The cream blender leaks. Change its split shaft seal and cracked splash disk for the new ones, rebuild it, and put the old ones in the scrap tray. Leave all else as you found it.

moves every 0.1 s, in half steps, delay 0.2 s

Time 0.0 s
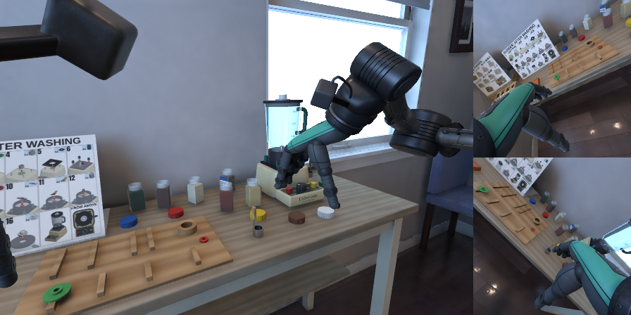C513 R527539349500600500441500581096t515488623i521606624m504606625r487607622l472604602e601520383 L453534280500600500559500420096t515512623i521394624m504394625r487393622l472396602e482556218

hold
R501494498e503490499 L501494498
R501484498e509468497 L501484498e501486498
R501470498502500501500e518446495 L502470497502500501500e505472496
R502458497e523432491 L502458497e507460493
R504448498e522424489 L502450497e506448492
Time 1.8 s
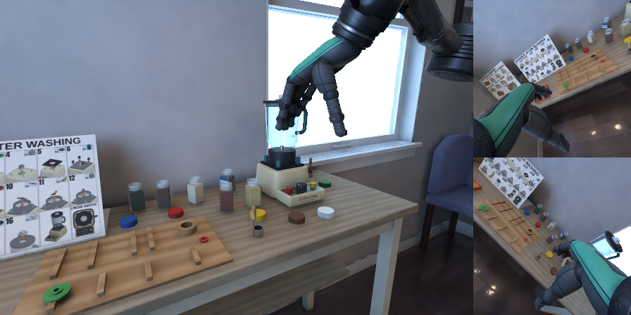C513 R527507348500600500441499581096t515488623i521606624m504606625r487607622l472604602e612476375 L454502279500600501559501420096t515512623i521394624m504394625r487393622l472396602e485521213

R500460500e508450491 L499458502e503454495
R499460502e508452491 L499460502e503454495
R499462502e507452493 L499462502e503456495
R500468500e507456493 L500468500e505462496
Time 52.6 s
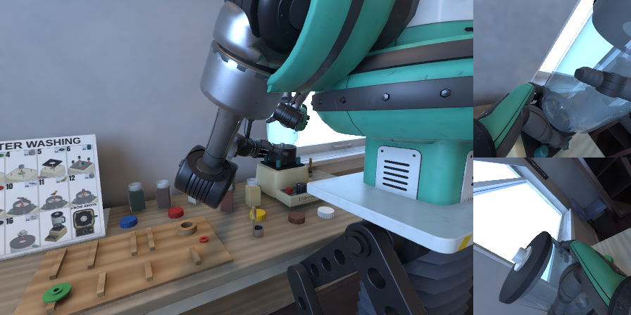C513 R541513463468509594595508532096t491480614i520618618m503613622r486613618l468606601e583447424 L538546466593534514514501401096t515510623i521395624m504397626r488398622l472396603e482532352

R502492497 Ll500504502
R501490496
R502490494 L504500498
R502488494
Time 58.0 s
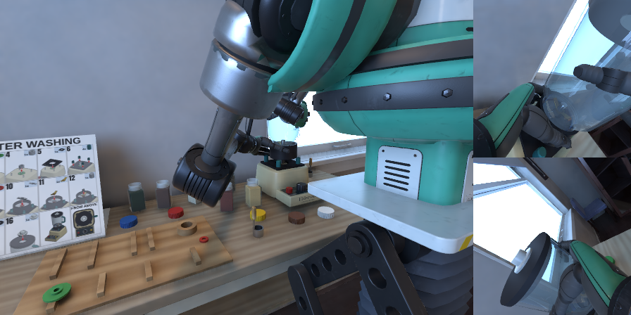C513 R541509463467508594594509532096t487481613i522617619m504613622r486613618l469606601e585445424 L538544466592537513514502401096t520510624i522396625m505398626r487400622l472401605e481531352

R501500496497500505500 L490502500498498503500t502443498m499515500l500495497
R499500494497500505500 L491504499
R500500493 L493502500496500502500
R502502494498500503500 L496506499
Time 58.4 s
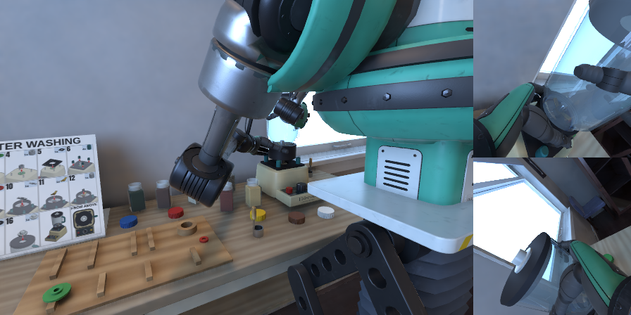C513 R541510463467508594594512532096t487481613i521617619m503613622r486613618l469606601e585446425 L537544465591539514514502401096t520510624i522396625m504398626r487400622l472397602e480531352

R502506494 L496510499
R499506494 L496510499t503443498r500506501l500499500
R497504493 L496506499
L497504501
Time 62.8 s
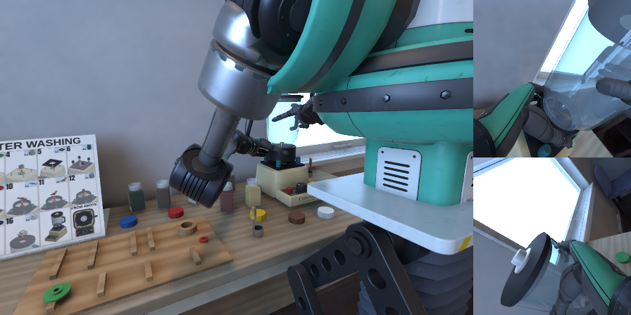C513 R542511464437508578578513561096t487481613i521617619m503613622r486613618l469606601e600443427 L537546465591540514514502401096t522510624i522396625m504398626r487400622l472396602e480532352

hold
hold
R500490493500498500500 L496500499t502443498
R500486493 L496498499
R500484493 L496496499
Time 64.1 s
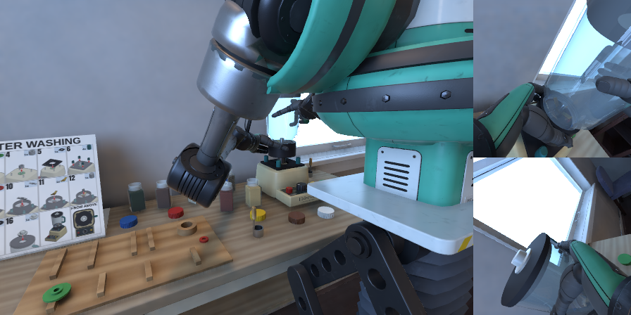C513 R541507464437508577578512562096t486481613i521617619m503613622r486613618l468607601e602440426 L536542465591540514514503401096t523509624i522396625m504398626r487401622l472396602e479531351

L496500499498500499500t499444498i499531504
L497502501
hold
hold
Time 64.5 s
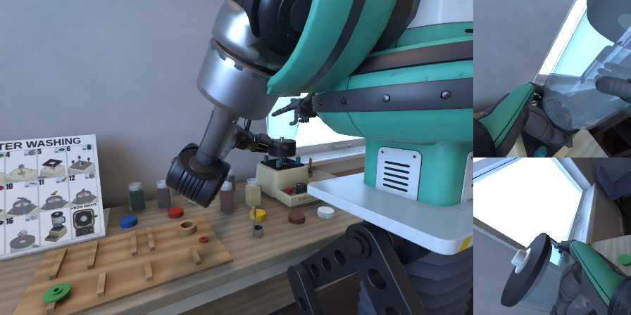C513 R541506464437508577578512562096t486481613i521617619m503613622r486613618l468606601e602440426 L536541465591539514514503401096t523509624i522396625m504398626r487401622l472396602e479531351

R501492496500496500500
R502494497500492500500 Lt498444498m500515500
R504494498500484500500e532498503
R504494501500478500500e553504507
R506494502500472500500e570506507
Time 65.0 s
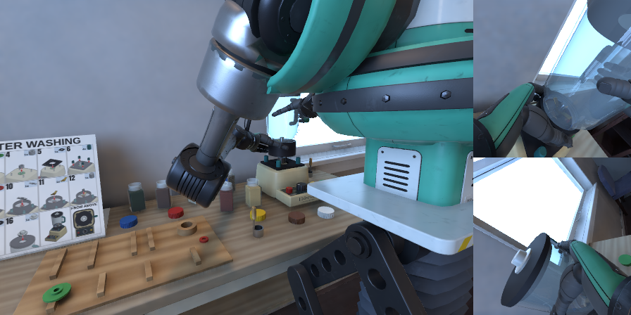C513 R541506464435508575576512564096t486481613i521617619m503613622r486613618l468606601e604439426 L536541465591539514514503401096t522509624i522396625m504398626r487401622l472396602e479531351

R507496505499468502500e590520506
R505494503499466502500e609532504
R505494503500466500500e613542498
R505492503500466500500e610542488 Lt497444498
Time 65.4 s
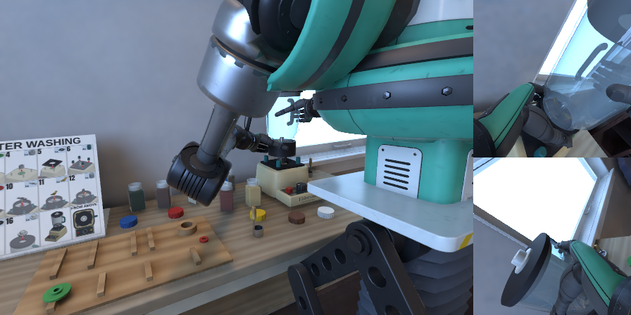C513 R542506465422507561562513578096t486481613i521617619m503613622r486613618l468606601e620444428 L536541465591539514514502401096t522509624i522396625m504398626r486401622l472396602e479530351

R503492502500466500500e604540479
R503490502500466500500e594536473
R503492502500464500500e585534469
R502490504502464501500e573530468
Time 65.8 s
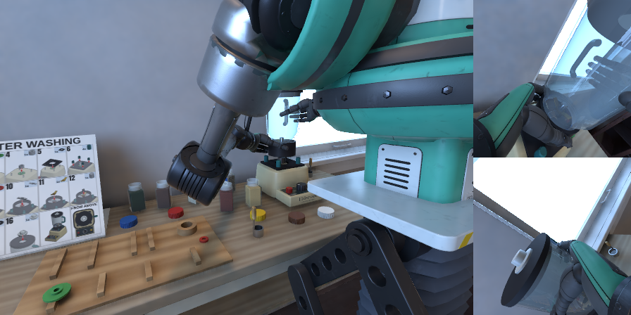C513 R542506466410507542543513589096t486481612i521616619m503613622r486612618l468606601e640452426 L536541465591539514514502401096t522509624i522396625m504398626r486401622l472396602e479531351

R502492504500466500500e566532468
R502494504501466498500e558536469
R501490506500466500500e552536470
R501490506500466500500e543538473 L498500499
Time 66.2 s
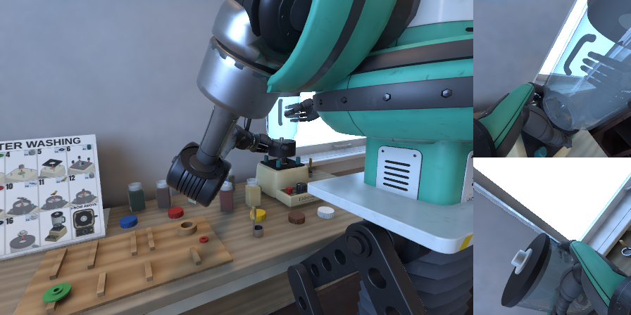C513 R542506466402507521521513597096t485481612i521616619m503613622r486612618l468606601e653459420 L536542465591539514514502401096t521509624i522396625m504398626r486400622l472396602e479531351

R502492504500466500500e535540478
R501492506502466501500
R501490506502466501500
R501490506500470500500
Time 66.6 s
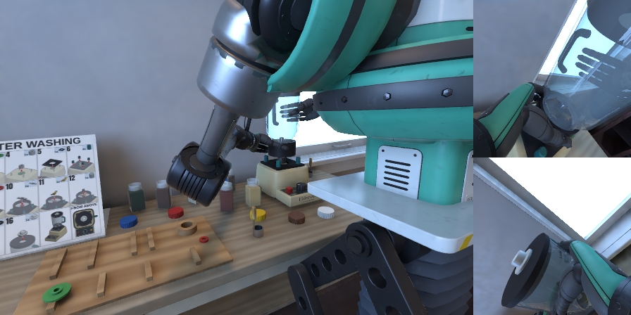C513 R542506467400507497498513599096t485481612i521616620m503613622r486612618l468606601e660467416 L536541465591539514514502401096t521509624i522396625m504398626r487400622l472396602e479531351

R500492507501474498500
R500492507501474498500
R497492508500472500500
R497490508500468500500e469468524
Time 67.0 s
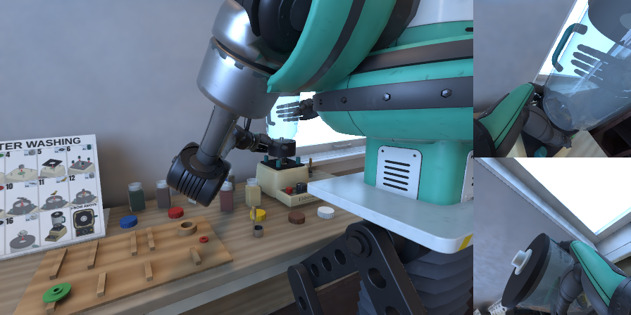C513 R541506468403507477478512597096t485481612i521616620m503613622r486612618l468606601e660469416 L536541465591539514514502401096t521509624i522396625m504398626r487400622l472396602e479531351

R495492507500466500500e466474525 Li499532504
R497492505500466500500
R497490505500468500500 Lt499445498
R497492505501468498500
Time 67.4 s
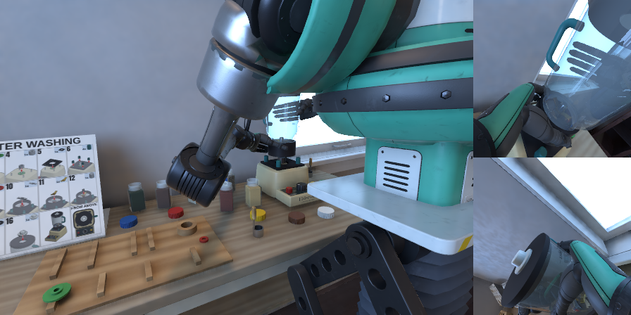C513 R541506469410506457458512590096t485481612i521616620m503613622r486612618l468606601e653464422 L536541465591539514514502401096t520509624i522396625m504398626r486400622l472396602e479531352

R495494507501468498500
R495494504500468500500
R495494504500470500500
R497494501500476500500
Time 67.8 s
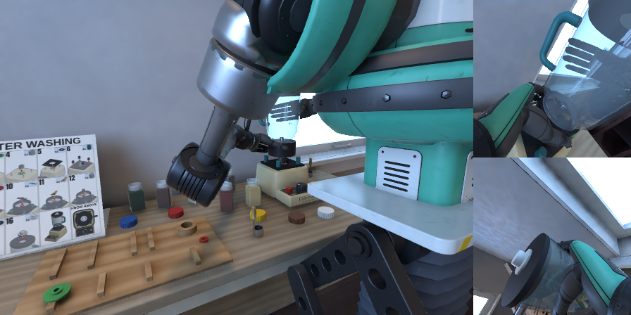C513 R541506469422506438439513578096t484481612i521615620m503613622r486612618l468606602e642462427 L536541465591539514514502401096t521509624i522396625m504398626r487400622l472396602e479531352

R500494500503484499500
R501494498503492499500 Lt500445499
R501494498500496500500
hold
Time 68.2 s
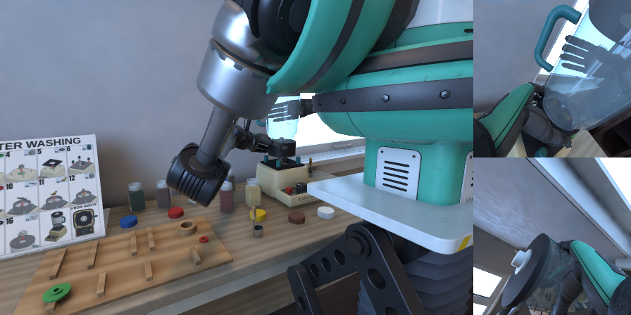C513 R540506469432507427428512568096t484482612i521615620m503613622r486612618l468606602e636462430 L536541465591539514514502401096t521509624i522396625m504398626r487400622l472396602e479531352

hold
Lt500456502i499525505m500513501r500505501
Lt500484503i500510503m500505501r500502500
Lt500501500i500501501m500499500r500499500
Li500502501l500498499
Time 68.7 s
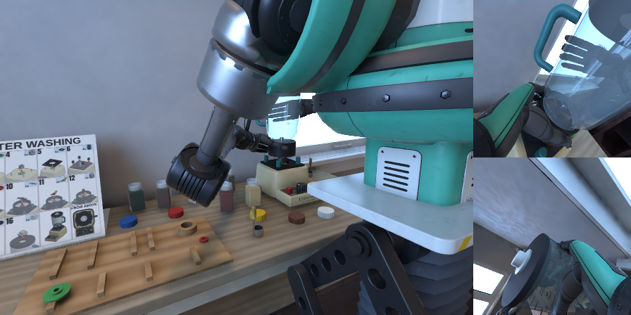C513 R540506469432506426427512568096t484482612i521615620m503613622r486612618l468606602e636462430 L536541465591539514514502401096t521510624i523393624m505398626r487400622l472396602e479531352

Lt499499500i499501500m500497499r500497500l500497498
Lt499499500i499500500m500497500r500497500l500497498
Lt499503499i499497499m500495499r500494499l500495497
Lt496509495i499492495m500490495r500489495l500490492
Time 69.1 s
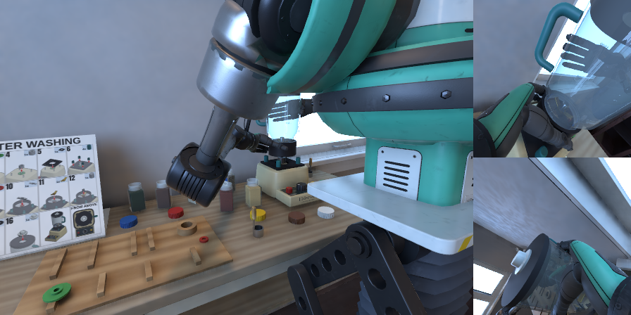C513 R540506469433506426427513568096t484481612i521615620m503613622r486612618l468606602e636462430 L536542465591539514514502401096t521512623i522392623m505395625r487397622l472393600e479531352

Lt496510495i499488492m500490494r501489494l500491492
Lt496506496i499491495r501491495l500495496
Li500498497
Li500503501l499500500
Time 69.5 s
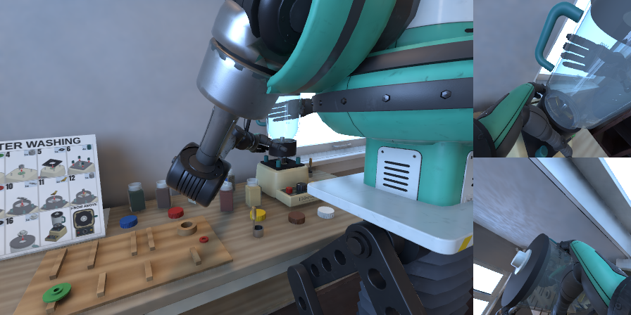C513 R540506469433506426427513568096t484481612i521615620m503613622r486612618l468606602e636462430 L536542465591539514514502401096t517522619i521381618m504384620r487385616l472384594e479531352

Lt499500499l500502502
Ll500503503
hold
hold
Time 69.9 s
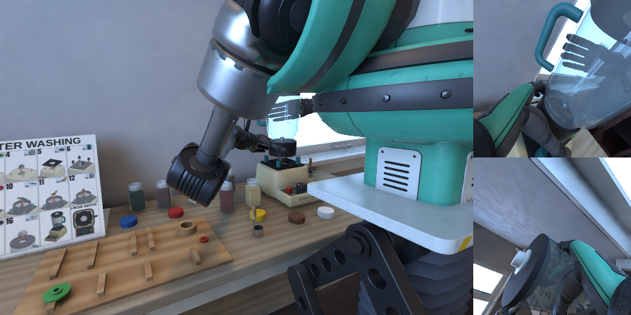C513 R540506469433506426427512568096t484481612i521615620m503613622r486612618l468606602e636462430 L536542465591539514514502401096t515522617i521384618m504384619r487383616l472385594e479531352

hold
Re494494501
Re489486502
Re484480501
R499494497502504501500
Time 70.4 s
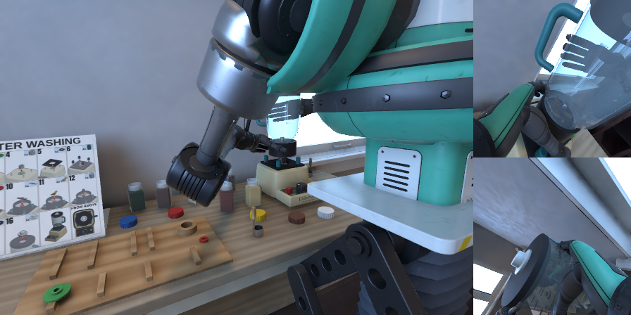C513 R541506469433506426427513568096t484481612i521615620m503613622r486612618l468606602e635461430 L536542465591539514514502401096t515522617i521384619m504384619r487383616l472386595e479531352

R499498497500508500500
R502496497500516500500
R506494495500522500500
R508494491502530501500
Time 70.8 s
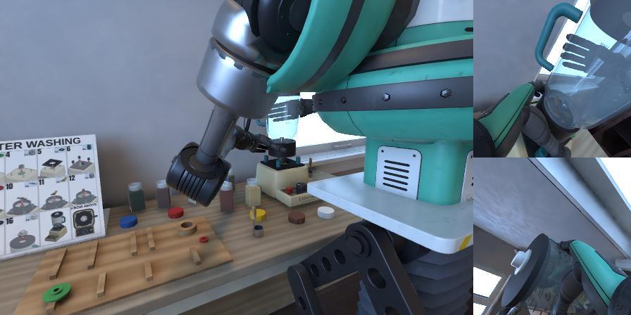C513 R540506469427507432433512573096t484481612i521615620m503613622r486612618l468606602e636459429 L536542465591539514514502401096t515522617i521384619m504384619r487383616l472386595e479531352

R507494490502536501500
R507496490500538500500
R507496490499538502500
R507496490499538502500
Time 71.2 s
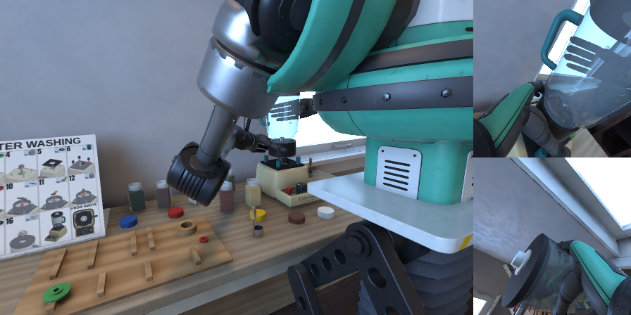C513 R541506469414507449450512586096t484481612i521615620m503613622r486612618l468606602e648460423 L536542465591539514514502401096t515522617i521384619m504384619r487383616l472386595e479531352

R505496489500538500500
R504494491500534500500
R504496491500526500500
R502494489501522503500
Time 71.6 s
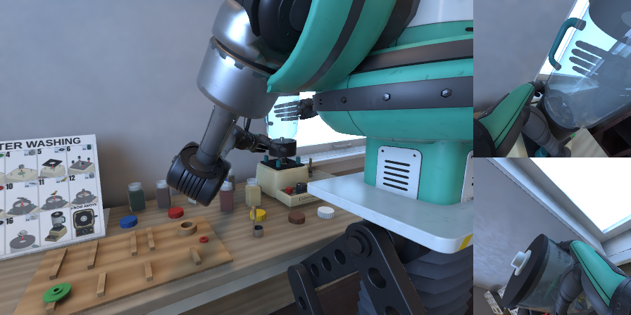C513 R542506468404507474475512596096t484481612i521614621m503612622r486612618l468605602e660470416 L536542465591539514514502401096t515522617i521384619m504384619r487383616l472386595e479531352

R500492490501522503500
R500492490502528501500
R500494490500534500500
R500498490500538500500
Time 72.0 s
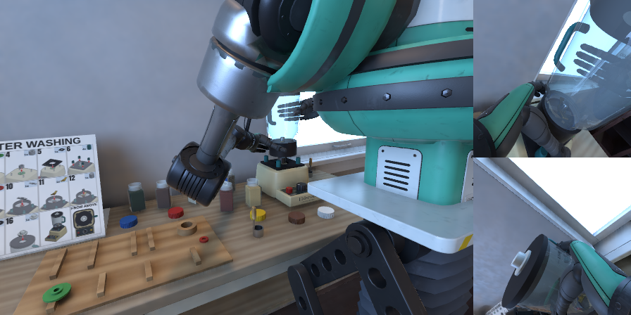C513 R542505467401506490491512599096t484482612i521614621m503612622r486612619l468605602e663473414 L536542465591539514514502401096t515522617i521384619m504384619r487383616l472386595e479531352

R500500490500538500500
R498498492500540500500
R498496492500540500500
R498496489500538500500
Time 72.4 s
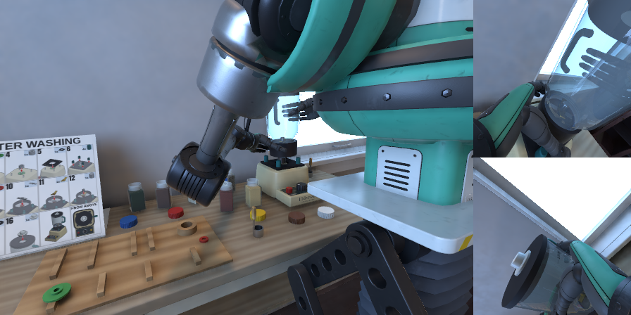C513 R542506466402507517518512598096t484482612i521614621m503612622r486611619l468605602e659470417 L536542465591539514514502401096t515522617i521384619m504384619r487383616l472386595e479531352

R498496489502538501500
R495494489502538501500
R492496490502538501500e429496543
R492494490501538503500
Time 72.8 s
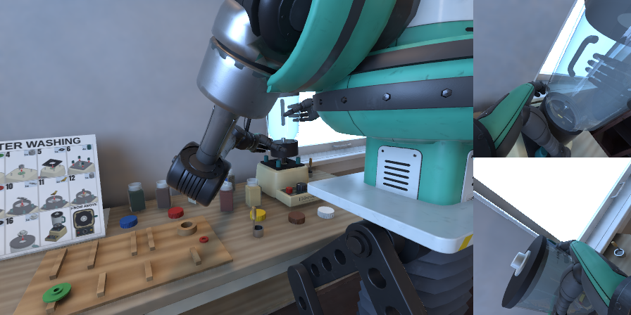C513 R543506465410508543544512589096t484482612i521613621m503612622r486611619l468605602e650470424 L536542465591539514514502401096t515522617i521384619m504384619r487383616l472386595e479531352

R492494490502540504500
R493492493503540502500
R493492493503540502500
R491492492502538504500
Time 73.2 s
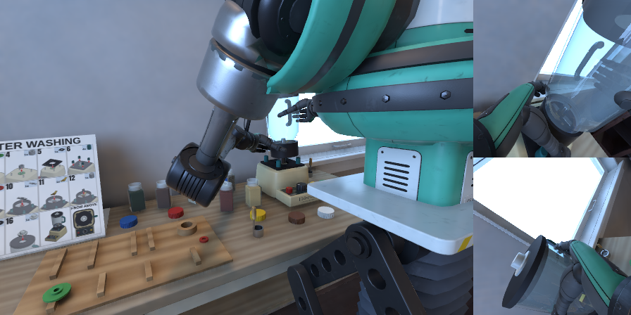C513 R542506464425508566566512574096t484482612i521613621m503612622r486611619l468605602e635471431 L536542465591539514514502401096t515522617i521384619m504384619r487383616l472386595e479531352

R488496489501538503500t500526506i500495502e411506516
R485500490499536502500t498528505e377432510
R488494492502536501500t496529504i500494503e347362489 Le500498500
R495488497504536501500t497530504e363376474
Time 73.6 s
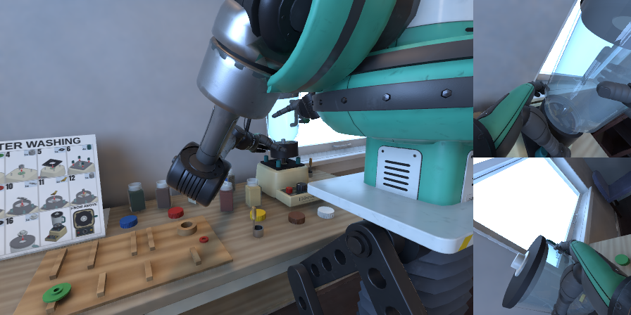C513 R541507463445509583583513554096t482483612i521612621m503612622r486611619l468605602e616469434 L536541465591539514514502401096t515522617i521384619m504384619r487383616l472386595e479530352

R496484499504534501500t498530504e398422469
R498492499503524502500t502529505i500494502m501490501e435464477
R500492500502514504500e463480484
R502494501501508503500e483492493
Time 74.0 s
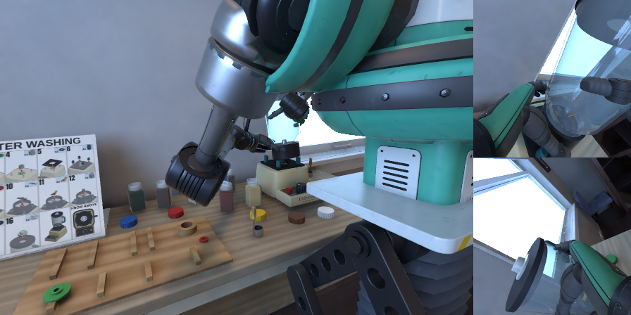C513 R540506463464507593593511535096t478484610i522611622m503611622r486612618l469607601e594451429 L536542465591539514514502401096t515522617i521384619m504384619r487383616l472386595e479530352

R500496500
hold
hold
hold
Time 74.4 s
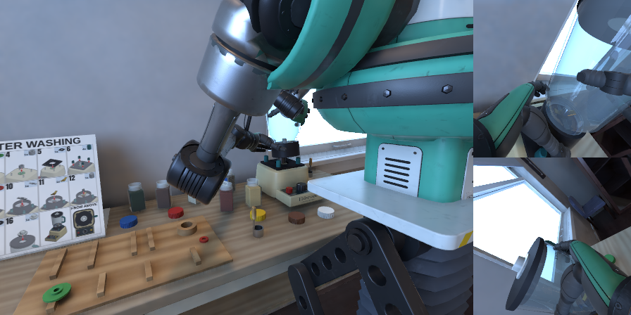C513 R541506463467507594594513532096t479485611i522611622m504612622r486612618l469607601e592450429 L536542465591539514514502401096t515522617i521384619m504384619r487383616l472386595e479530352

hold
hold
R499494497
R499494497501500498500
hold
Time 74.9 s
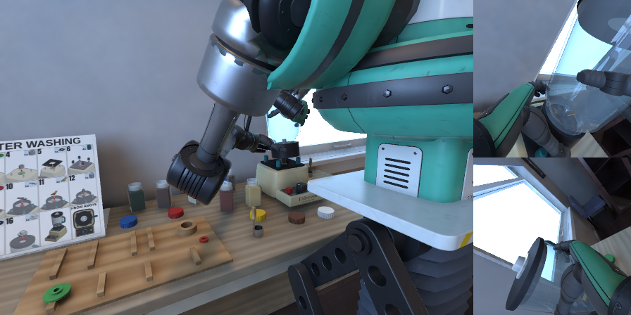C513 R541506463467507594594513532096t479485611i522611622m504612622r486613618l469607601e592450429 L536542465591539514514502401096t515522617i521384619m504384619r487383616l472386595e479530351

R501496498
hold
hold
L502498497497500498500
L505498496495500494500
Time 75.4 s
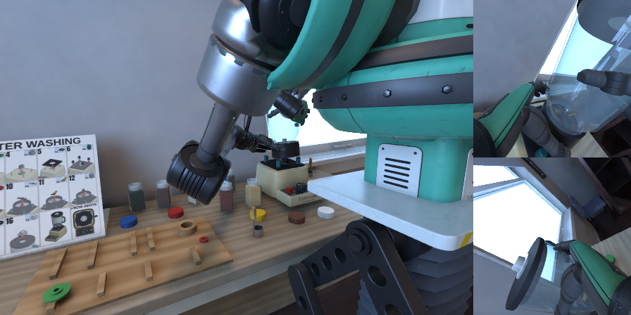C513 R541506463467507594594512532096t479485611i522611622m504612622r486613618l469607601e592450429 L536542465591539514514502401096t515522617i521384619m504384619r487383616l472386595e479530351

L509498497491498492500
L512500496490498490500
L513500495488500489500
L513500495489500488500
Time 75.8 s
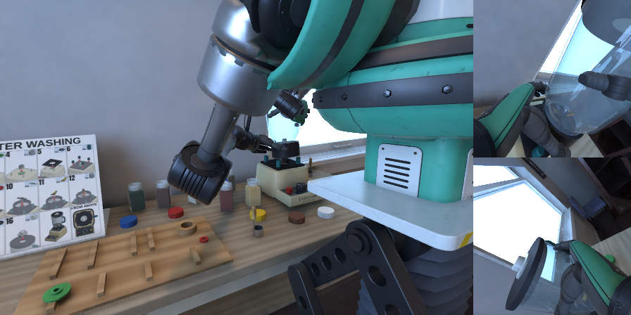C513 R541506463467507594594512532096t479485611i522611622m504612622r486613618l469607601e592450429 L538541465593535512515496401096t515522617i521384619m504384619r487383616l472386595e480530352

L511498495492500490500
L508500496495498494500
L505500496
L502500497498500499500l500499499
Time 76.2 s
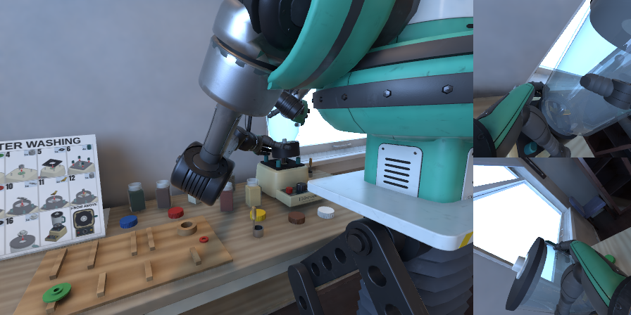C513 R541506463467507594594512532096t479485611i522611622m504612622r486613618l469607601e592450429 L540541464595530511515489402096t515522617i521384619m504384619r487383616l472386595e481531352

hold
hold
Ll498499499
Lt500495503i500506504m500506504r500505503l499505504
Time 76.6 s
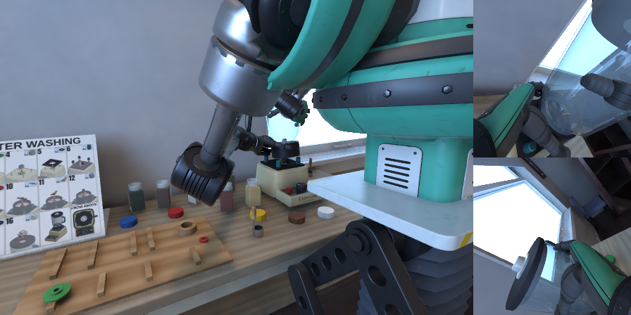C513 R541506463467507594594512532096t479485611i522611622m504612622r486613618l469607601e592450429 L540541464595529511515488402096t515522617i521384619m504384619r487383616l473386595e481531352

Lt500490506i500512506m500511506r500511506l499510507
Lt500490506i500514506m500512505r500512505l499512508
Li500513503m500512502r500511503l499507504
Lt501490503i500502501m499500500r500504501l498500500
Lt501470505i500509502m500502500l498496498
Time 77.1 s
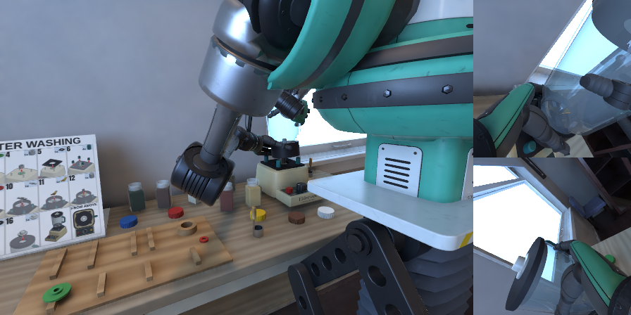C513 R541506463467507594594512532096t479485611i522611622m504612622r487613618l469607601e592450429 L540541464595530510514488402096t515515622i521395624m505395625r488395621l474399604e481531352

Lt501450503i499520504m500508501
Lt502447500i499528504m500514501r500508501
Lt503445499i499531505m500519501r500509502l498500500
Li499533505r500509502l499503502
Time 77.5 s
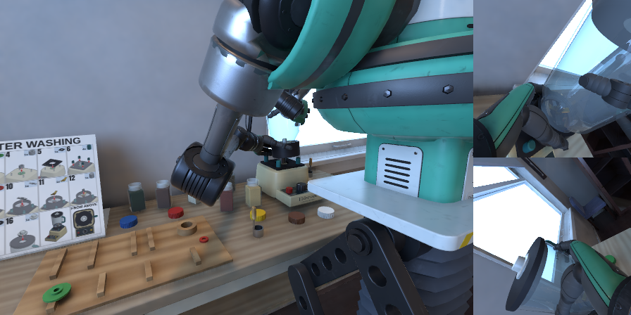C513 R541506463467507594594511532096t478485611i522611622m504612622r487613618l469607601e592450428 L540541464595529510514488402096t514509624i521394624m504395625r488396621l474398604e481531352

Lt504446499
Ll498500500
hold
hold
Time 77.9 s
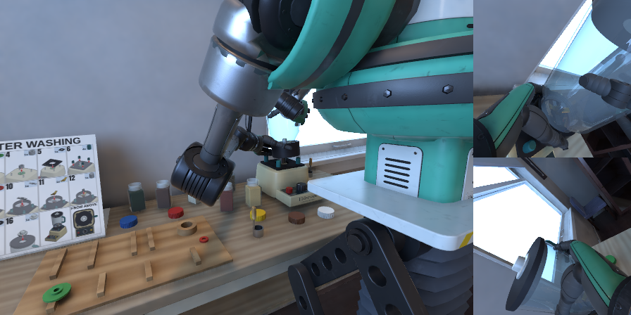C513 R541506463467507594594511532096t478485611i522611622m504612622r487613618l469607601e592450429 L540541464595529511514488402096t514509624i521395624m504396625r487398622l474402605e481531352

R501496496501498503500
R501498496502498504500 L496500502502500501500
R500498493503500507500e493494495 L496498502504500505500
R500498493504500508500e488492492 L493498503505500506500
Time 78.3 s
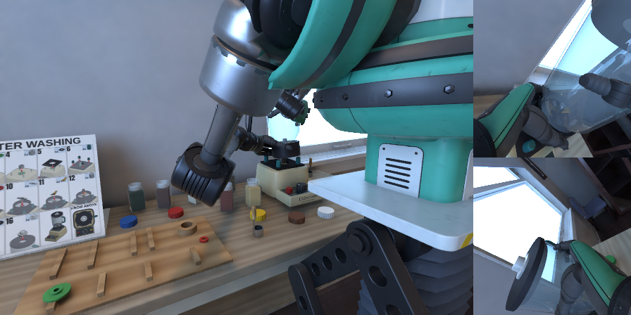C513 R541506463467505594594512533096t478485611i522611622m504612622r487613618l469607601e592450429 L540541464595530511515489402096t514509624i521395624m504396625r487398622l474401605e481531351

R500496493504500508500e488490492 L493498503505500506500l498498499
R501496491504500508500e490492493 L492496504505500506500
R501494491506500509500e489492495 L493494503504500508500
R503500492506500509500e489496495 L494498501504500508500l500502501
